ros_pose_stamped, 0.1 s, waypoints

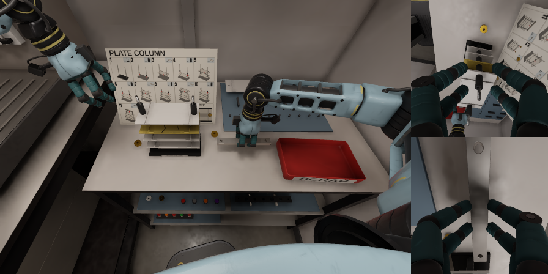R 442 -240 71, 0 0 -100, -97 24 0, 18, tips 19 -17 130, 19 17 131, -19 17 130, -19 -17 130. L 552 162 271, 0 -25 -97, 100 -3 1, 31, tips 18 24 131, 19 -23 131, -19 -24 131, -19 24 131. Base. Camera 126 -18 574, 58 -14 -80, -24 -97 0
right_pose: {position: {x: 0.4419, y: -0.2402, z: 0.0709}, orientation: {x: 0.615, y: -0.788, z: -0.001, w: 0.002}}
right_gripper: {position: 0.0177}
right_thumb: {thumb_x: 0.0185, thumb_y: -0.0170, thumb_z: 0.1297}
right_index: {index_x: 0.0186, index_y: 0.0169, index_z: 0.1305}
right_middle: {middle_x: -0.0186, middle_y: 0.0171, middle_z: 0.1302}
right_ring: {ring_x: -0.0186, ring_y: -0.0169, ring_z: 0.1300}
left_pose: {position: {x: 0.5521, y: 0.1617, z: 0.2713}, orientation: {x: 0.711, y: 0.691, z: -0.089, w: 0.092}}
left_gripper: {position: 0.0310}
left_thumb: {thumb_x: 0.0184, thumb_y: 0.0238, thumb_z: 0.1310}
left_index: {index_x: 0.0186, index_y: -0.0235, index_z: 0.1307}
left_middle: {middle_x: -0.0186, middle_y: -0.0238, middle_z: 0.1311}
left_ring: {ring_x: -0.0186, ring_y: 0.0242, ring_z: 0.1309}
base: {forward: 0.0000, left: 0.0000, turn_left: 0.000}

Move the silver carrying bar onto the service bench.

right_pose: {position: {x: 0.4528, y: -0.2659, z: 0.0309}, orientation: {x: 0.611, y: -0.792, z: 0.000, w: -0.001}}
right_gripper: {position: 0.0035}
right_thumb: {thumb_x: 0.0185, thumb_y: -0.0012, thumb_z: 0.1229}
right_index: {index_x: 0.0186, index_y: -0.0102, index_z: 0.1169}
right_middle: {middle_x: -0.0186, middle_y: -0.0092, middle_z: 0.1176}
right_ring: {ring_x: -0.0186, ring_y: 0.0077, ring_z: 0.1176}
left_pose: {position: {x: 0.5521, y: 0.1628, z: 0.2708}, orientation: {x: 0.711, y: 0.691, z: -0.090, w: 0.092}}
left_gripper: {position: 0.0314}
left_thumb: {thumb_x: 0.0184, thumb_y: 0.0242, thumb_z: 0.1309}
left_index: {index_x: 0.0186, index_y: -0.0238, index_z: 0.1308}
left_middle: {middle_x: -0.0186, middle_y: -0.0236, middle_z: 0.1309}
left_ring: {ring_x: -0.0186, ring_y: 0.0245, ring_z: 0.1305}
base: {forward: 0.0000, left: -0.0003, turn_left: 0.001}
